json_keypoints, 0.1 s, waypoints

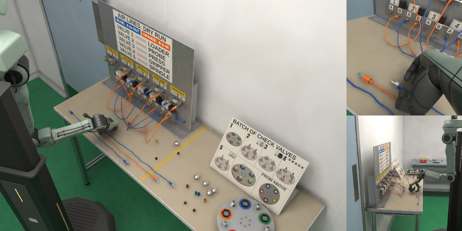R 371 -190 17, 7 34 -94, 93 -36 -6, 11, tips 22 35 129, 24 78 131, 8 53 89, -13 48 80. Base. Camera -844 -903 1464, 69 18 -70, 25 -97 0
{"arm": {"points": [362.6, -230.3, 129.9, 356.6, -184.2, 18.2, 385.3, -195.1, 16.4], "thumb": [21.9, 35.4, 128.8], "index": [23.6, 77.7, 130.9], "middle": [7.6, 52.6, 89.4], "ring": [-13.2, 48.1, 79.7]}, "base": [0.0, 0.0, 0.000]}

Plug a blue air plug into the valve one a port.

{"arm": {"points": [362.7, -226.8, 111.3, 358.3, -181.4, -0.7, 386.6, -192.4, -2.2], "thumb": [22.0, 35.1, 128.8], "middle": [7.5, 52.5, 88.5], "ring": [-13.2, 48.1, 79.8]}, "base": [-0.1, 0.0, -0.001]}
